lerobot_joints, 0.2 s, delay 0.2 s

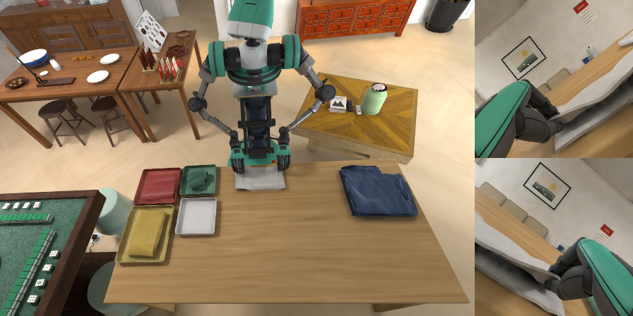R joints 20 35 -53 99 -51 -40 92, 544 -97 35, 66 9 -74, 74 10 67, 0, tips 15 37 125, 20 51 126, 4 49 127, -12 47 122, -28 49 110. L joints 36 44 -76 100 -48 -50 106, 535 111 33, 66 -10 -74, -74 11 -67, 0, tips 14 -38 125, 18 -54 126, 4 -51 126, -12 -47 122, -28 -49 109. Torso joints 289. Base. Camera 1278 -22 1108, -61 -8 -79, 0 100 -9
{"right_j1.pos": 19.5, "right_j2.pos": 34.9, "right_j3.pos": -53.3, "right_j4.pos": 98.6, "right_j5.pos": -51.1, "right_j6.pos": -39.6, "right_j7.pos": 91.6, "right_grip.pos": 0, "right_thumb_x.pos": 14.6, "right_thumb_y.pos": 37.5, "right_thumb_z.pos": 125.3, "right_index_x.pos": 19.9, "right_index_y.pos": 50.9, "right_index_z.pos": 125.7, "right_middle_x.pos": 4.1, "right_middle_y.pos": 48.7, "right_middle_z.pos": 126.7, "right_ring_x.pos": -12.2, "right_ring_y.pos": 46.6, "right_ring_z.pos": 121.6, "right_little_x.pos": -27.7, "right_little_y.pos": 48.9, "right_little_z.pos": 109.6, "left_j1.pos": 36.3, "left_j2.pos": 44.2, "left_j3.pos": -76.2, "left_j4.pos": 100.3, "left_j5.pos": -48.2, "left_j6.pos": -49.7, "left_j7.pos": 106.3, "left_grip.pos": 0, "left_thumb_x.pos": 13.6, "left_thumb_y.pos": -37.7, "left_thumb_z.pos": 124.9, "left_index_x.pos": 18.0, "left_index_y.pos": -53.9, "left_index_z.pos": 126.4, "left_middle_x.pos": 4.1, "left_middle_y.pos": -50.9, "left_middle_z.pos": 125.9, "left_ring_x.pos": -12.4, "left_ring_y.pos": -47.2, "left_ring_z.pos": 121.8, "left_little_x.pos": -27.7, "left_little_y.pos": -48.7, "left_little_z.pos": 109.3, "t1.pos": 288.8, "forward.pos": 0.0, "left.pos": 0.0, "turn_left.pos": 0.0}

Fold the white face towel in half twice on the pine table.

{"right_j1.pos": 18.3, "right_j2.pos": 34.9, "right_j3.pos": -52.9, "right_j4.pos": 98.5, "right_j5.pos": -54.9, "right_j6.pos": -39.4, "right_j7.pos": 94.4, "right_grip.pos": 0, "right_thumb_x.pos": 17.3, "right_thumb_y.pos": 62.2, "right_thumb_z.pos": 115.4, "right_index_x.pos": 19.8, "right_index_y.pos": 38.8, "right_index_z.pos": 121.3, "right_middle_x.pos": 4.5, "right_middle_y.pos": 41.3, "right_middle_z.pos": 122.7, "right_ring_x.pos": -12.2, "right_ring_y.pos": 47.4, "right_ring_z.pos": 121.4, "right_little_x.pos": -27.7, "right_little_y.pos": 49.7, "right_little_z.pos": 109.5, "left_j1.pos": 35.3, "left_j2.pos": 44.1, "left_j3.pos": -76.3, "left_j4.pos": 100.0, "left_j5.pos": -51.3, "left_j6.pos": -50.4, "left_j7.pos": 108.1, "left_grip.pos": 0, "left_thumb_x.pos": 17.6, "left_thumb_y.pos": -60.5, "left_thumb_z.pos": 115.5, "left_index_x.pos": 19.3, "left_index_y.pos": -37.1, "left_index_z.pos": 120.1, "left_middle_x.pos": 4.6, "left_middle_y.pos": -44.0, "left_middle_z.pos": 122.3, "left_ring_x.pos": -12.4, "left_ring_y.pos": -47.4, "left_ring_z.pos": 121.8, "left_little_x.pos": -27.1, "left_little_y.pos": -49.2, "left_little_z.pos": 109.2, "t1.pos": 288.8, "forward.pos": 0.0, "left.pos": 0.0, "turn_left.pos": 0.0}
